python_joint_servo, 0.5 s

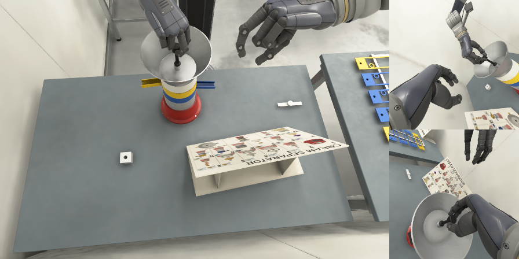R joints 30 93 -99 117 61 -51 46, 390 24 354, 2 2 -100, 61 79 3, 16, tips 16 29 124, 24 59 126, 6 61 125, -10 42 56, -22 42 51. L joints 78 68 -73 101 123 -66 -78, 461 201 452, 43 -39 -81, 0 90 -44, 30, tips 15 -24 124, 24 -69 125, 6 -70 125, -10 -41 66, -21 -39 60. Torso joints 746. Base. Camera 760 130 791, -33 -4 -94, -18 98 2
right.servo_j([0.528, 1.626, -1.724, 2.046, 1.069, -0.882, 0.804])
right.gripper.move(0.016)
right.move_thumb(0.016, 0.029, 0.124)
right.move_index(0.024, 0.059, 0.126)
right.move_middle(0.006, 0.061, 0.125)
right.move_ring(-0.010, 0.042, 0.056)
right.move_little(-0.022, 0.042, 0.051)
left.servo_j([1.357, 1.195, -1.272, 1.764, 2.147, -1.149, -1.367])
left.gripper.move(0.030)
left.move_thumb(0.015, -0.024, 0.124)
left.move_index(0.024, -0.069, 0.125)
left.move_middle(0.006, -0.070, 0.125)
left.move_ring(-0.010, -0.041, 0.066)
left.move_little(-0.021, -0.039, 0.060)
torso.move(0.746)
base.move(0.000, 0.000, 0.000)

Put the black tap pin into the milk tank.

right.servo_j([0.535, 1.671, -1.665, 2.052, 1.149, -0.908, 0.779])
right.gripper.move(0.030)
right.move_thumb(0.016, 0.020, 0.125)
right.move_index(0.024, 0.070, 0.126)
right.move_middle(0.006, 0.071, 0.125)
right.move_ring(-0.010, 0.043, 0.057)
right.move_little(-0.021, 0.041, 0.052)
left.move_ring(-0.010, -0.041, 0.067)
left.move_little(-0.022, -0.039, 0.059)
